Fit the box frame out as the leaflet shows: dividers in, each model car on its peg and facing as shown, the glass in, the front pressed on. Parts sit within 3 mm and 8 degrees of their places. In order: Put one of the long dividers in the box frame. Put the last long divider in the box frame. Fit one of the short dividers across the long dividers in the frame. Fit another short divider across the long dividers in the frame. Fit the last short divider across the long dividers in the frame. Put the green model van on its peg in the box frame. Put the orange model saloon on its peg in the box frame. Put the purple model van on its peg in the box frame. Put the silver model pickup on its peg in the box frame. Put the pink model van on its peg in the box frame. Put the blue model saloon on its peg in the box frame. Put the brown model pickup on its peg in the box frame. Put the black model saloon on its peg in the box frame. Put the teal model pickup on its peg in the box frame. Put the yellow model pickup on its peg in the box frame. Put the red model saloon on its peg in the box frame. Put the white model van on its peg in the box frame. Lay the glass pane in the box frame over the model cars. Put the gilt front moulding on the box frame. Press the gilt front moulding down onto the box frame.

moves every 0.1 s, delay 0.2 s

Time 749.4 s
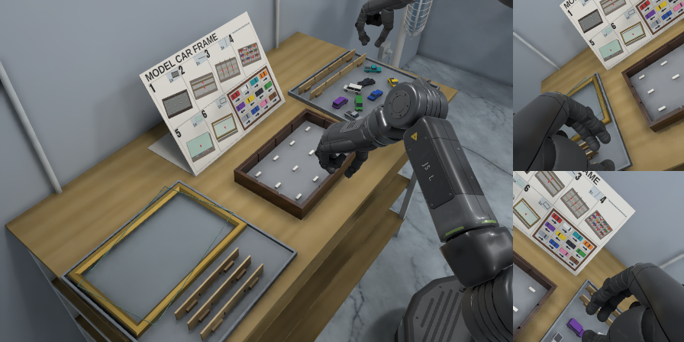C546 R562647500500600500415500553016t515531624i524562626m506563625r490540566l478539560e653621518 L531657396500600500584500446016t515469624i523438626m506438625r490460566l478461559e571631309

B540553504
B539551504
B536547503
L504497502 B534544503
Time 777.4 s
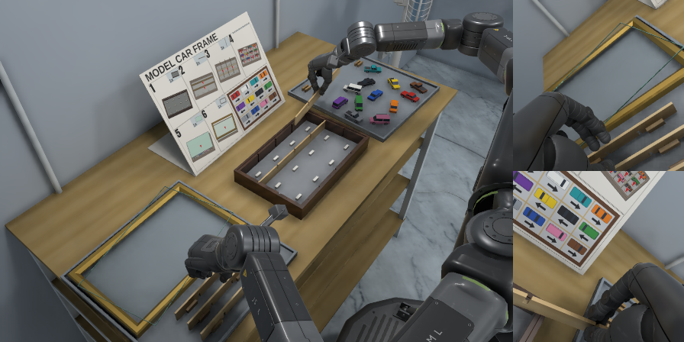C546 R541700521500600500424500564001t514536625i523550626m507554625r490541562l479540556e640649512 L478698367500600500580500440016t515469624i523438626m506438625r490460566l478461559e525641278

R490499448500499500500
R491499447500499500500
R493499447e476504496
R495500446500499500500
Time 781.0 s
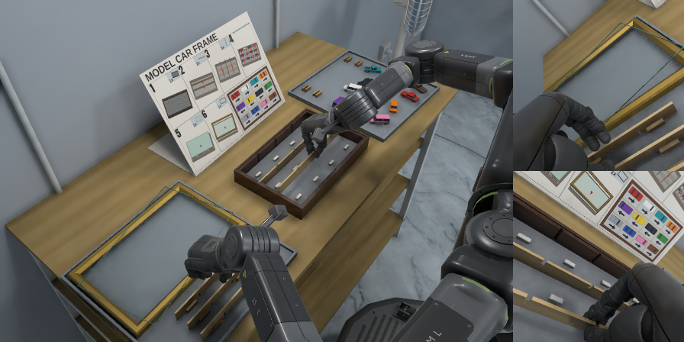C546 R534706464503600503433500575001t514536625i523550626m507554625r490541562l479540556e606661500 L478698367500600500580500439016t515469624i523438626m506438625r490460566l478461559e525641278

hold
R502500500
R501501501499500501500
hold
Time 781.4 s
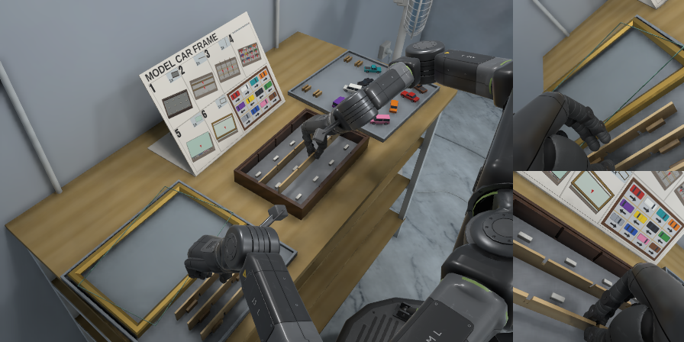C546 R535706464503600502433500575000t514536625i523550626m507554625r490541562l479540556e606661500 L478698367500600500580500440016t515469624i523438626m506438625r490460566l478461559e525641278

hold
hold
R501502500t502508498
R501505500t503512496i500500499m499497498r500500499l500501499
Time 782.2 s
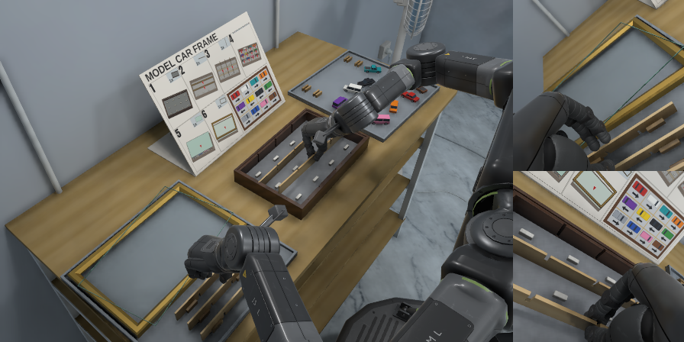C546 R535709464502600501433500575000t514538624i523550626m506554625r490541560l478540555e608663500 L478698367500600500580500440016t515469624i523438626m506438625r490460566l478461559e525641278

R501508500r500501498
R501506500r500501498l500501498
R501503500
hold
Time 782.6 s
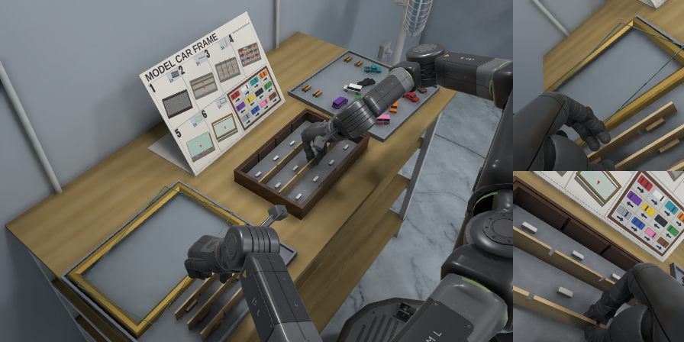C546 R535713464502600501433500575000t514538624i523550626m506554625r490542557l479541552e608664500 L478698367500600500580500440016t515469624i523438626m506438625r490460566l478461559e525641278

hold
R501501501t502505499m500498500 L502503501
Rt500499500i500501500m500499500 L503508501
Rm500501500 L503517501
R501500500t500499500i500503501m500502500 L503522501e497501504
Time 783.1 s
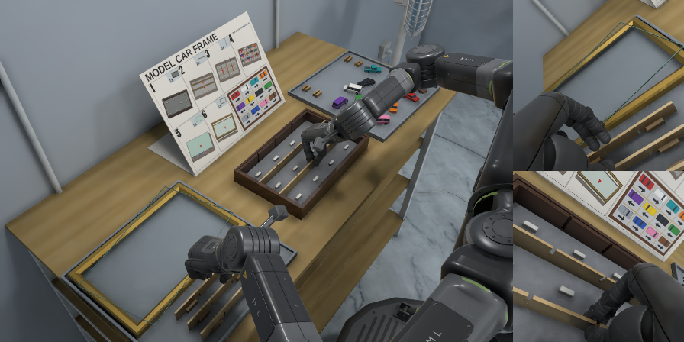C546 R535713464502600501433500575001t514536625i523550625m506554625r490542557l478542551e608664500 L478700367500600500580500440016t515469624i523438626m506438625r490460566l478461559e525641278

R502499500t500499500i500504501m500503500 L502522501e497503504
R502497500t500498500i500505501m500504500 L501515501e498503503
R501491501t501493499i500514500m500509500r500499502l501498502 L502509500
R501483501t501490499i501522498m500512500r500498506l500499503 L501502500500500500500
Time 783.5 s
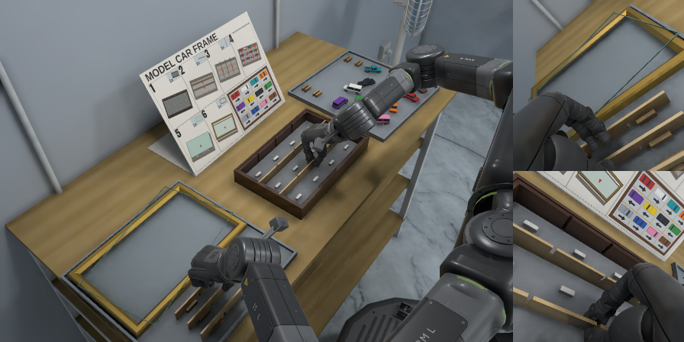C546 R535713464502600501433500575004t514535625i523551626m506556625r490542557l478542551e608664500 L479707367500600500580500439016t515469624i523438626m506438625r490460566l478461559e525642279

R500473505500499500500t501493500i501517498m500508500l501498506
R500467512500497500500i501507499
R498469531500493500500r500500502l500500503
R498476549500488500500i500497501r500500502l500500502
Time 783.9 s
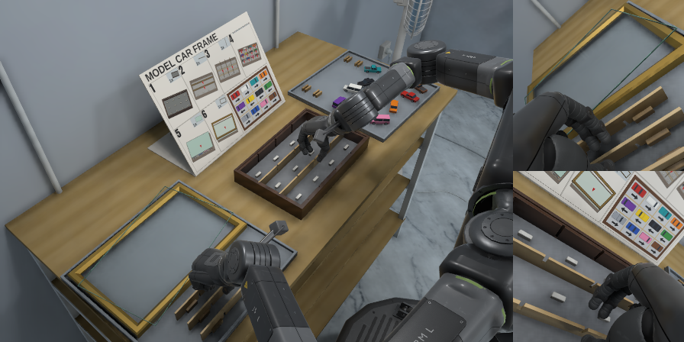C546 R535706465502600501433500574028t515526624i524570625m506567625r490540562l479540556e608661501 L479709367500600500580500439016t515469624i523438626m506438625r490460566l478461559e524643280

R501486563499485501500m500501500r500500502e548480522
R506494568499484501500i500499500r500500502e552482519
R514498569499484501500r500500502l500500501
R522499566500483501500
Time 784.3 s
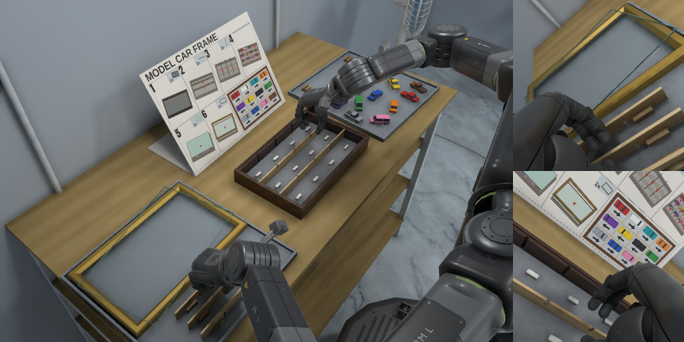C546 R534698488502600501420501560027t515526625i524568626m506568625r490540565l479539559e625652509 L479709367500600500580500439016t515469624i523438626m506438625r490460566l478461559e524643280

R532499562500483501500
R540499557500483501500
R548499551499483501500
R554499545499483501500
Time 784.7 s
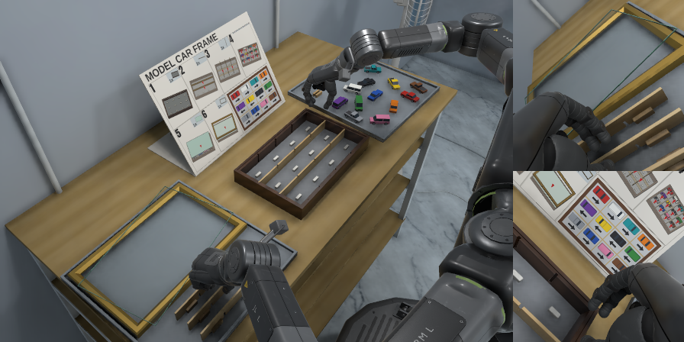C546 R546698513501600501408500539027t515526625i524568625m506568625r490540566l478539559e646647512 L479709367500600500580500439016t515469624i523438626m506438625r490460566l478461559e524643280

R558499537500484500500
R558499530500485500500
R547499521500487500500
R533499513500491500500
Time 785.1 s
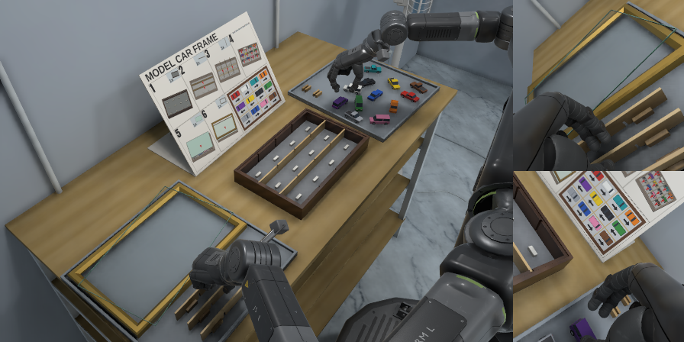C546 R568698528500600500402500518027t515526625i524568625m506568625r490540566l478539559e667642509 L479709367500600500580500439016t515469624i523438626m506438625r490460566l478461559e524643280

R516499506500495500500
R506499501
hold
R500500499
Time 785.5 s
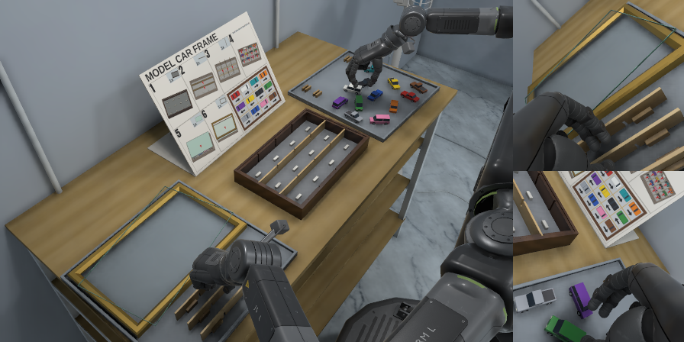C546 R577698532499600500400499510027t515526625i524568625m506568625r490540566l478539559e673640506 L479709367500600500580500439016t515469624i523438626m506438625r490460566l478461559e524643280

hold
hold
hold
R499500499
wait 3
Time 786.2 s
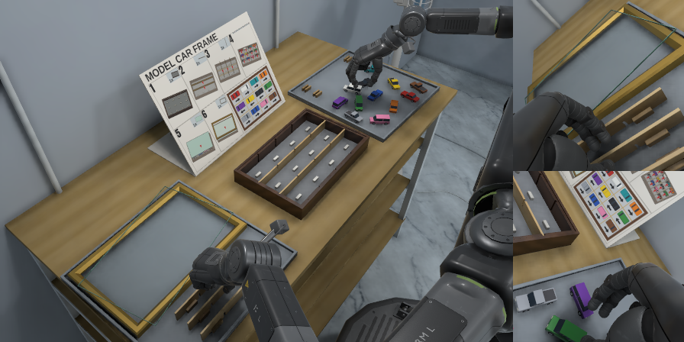C546 R577698532500600500400500510027t515526625i524568625m506568625r490540566l478539559e673640506 L479709367500600500580500439016t515469624i523438626m506438625r490460566l478461559e524643280

L500505500
L500510500
L500513500
L500511500
L500507500
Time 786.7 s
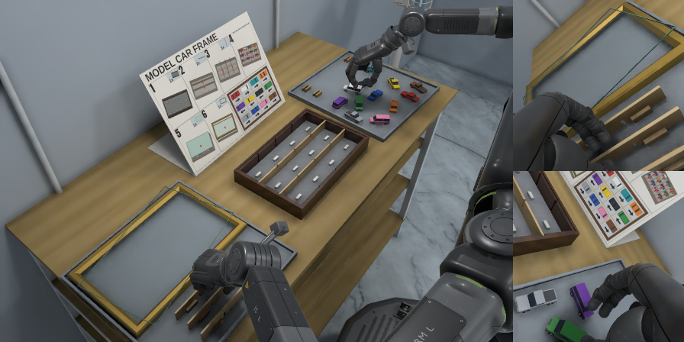C546 R577698532500600500400500510027t515526625i524568625m506568625r490540566l478539559e673640506 L479711367500600500580500439016t515469624i523438626m506438625r490460566l478461559e524644280

Lm500497501
hold
Lm501495501
hold
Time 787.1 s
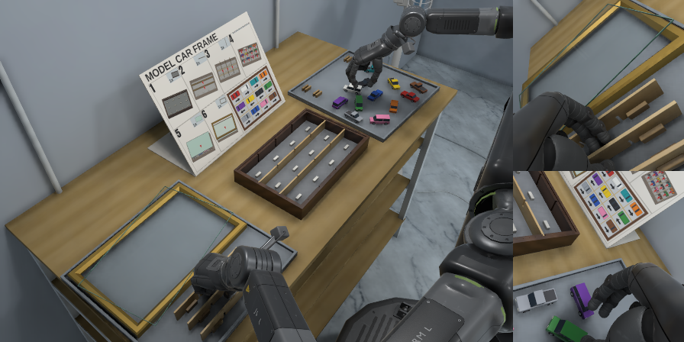C546 R577698532500600500400500510027t515526625i524568625m506568625r490540566l478539559e673640506 L479714367500600500580501439015t515469624i523438626m506441624r490460566l478461559e524644280

Lt500494500i500506500m500502501
hold
Lt500494500i500506500m500503501
Lt500495500i500506500m500504501
Lt500495500i500506500m500504500
Lt500495500m500505500
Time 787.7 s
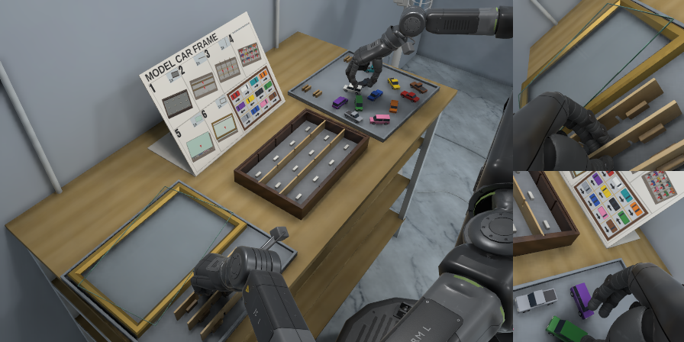C546 R577698532500600500400500510027t515526625i524568625m506568625r490540566l478539559e673640506 L479714368500600500580500439004t515463625i524444626m506444625r490460566l478461559e524644281

Lt501496498i499503498m500502498
Lt501491497i499504498m500503498r500500498l500500498
Lt502487495i498506497m500504497r500500497l501500497
hold
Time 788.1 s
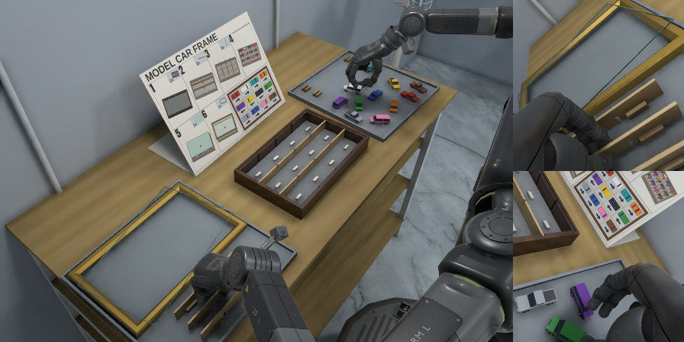C546 R577698532500600500400500510027t515526625i524568625m506568625r490540566l478539559e673640506 L479714368500600500580500439001t515462625i524446626m506446625r490460566l478461559e524644281

Lt501487496i498507498m499505498r500500497l501499497
L500498499t501489496i499507498r500500497
L500493500t501492497i499506498m499504498l500500498
L499486500t501493498i499505498m500503499r500500497l500500498
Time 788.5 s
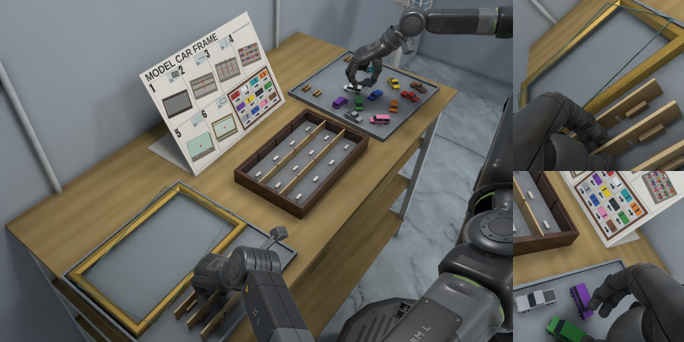C546 R577698532500600500400500510027t515526625i524568625m506568625r490540566l478539559e673640506 L479714368500600500580500439000t515460624i523446626m506446625r490460562l479460556e524644281

L500476500t501494498
L501469501500501500500t501494498i499504498m500502499r500499498l500499499
L504470508500505500500t501494498i500503499r500498500
L508477518500510500500t501495499l500500501
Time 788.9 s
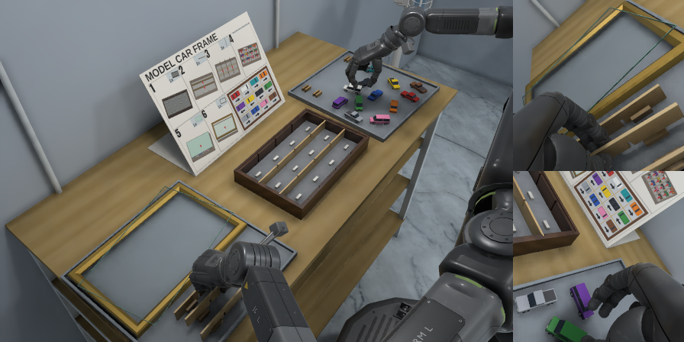C546 R576698532500600500400500510027t515526625i524568625m506568625r490540566l478539559e673640506 L479707368500600500580500439000t515461625i524447626m506446626r490460559l479460553e525642279

L514488532500517500500i500502499m500502499r500500501
L518495543500522500500i499503499r500500502l501501502e481501523
L521499549500526500500
L522499550500527500500
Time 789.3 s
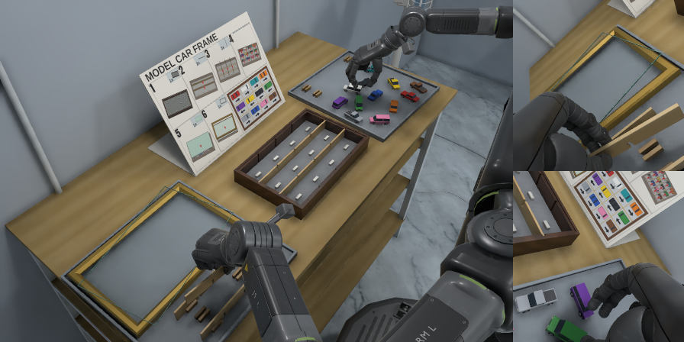C546 R577698532500600500400500510027t515526625i524568625m506568625r490540566l478539559e673640506 L482700374500600500571500430001t515462625i524447626m506445625r490458559l478460554e522642282

L523500549500527500500r500500501
R500499499 L522499549500526500500l500500501
L522499550500526500500e480503542
L522498549501526500500e482502544
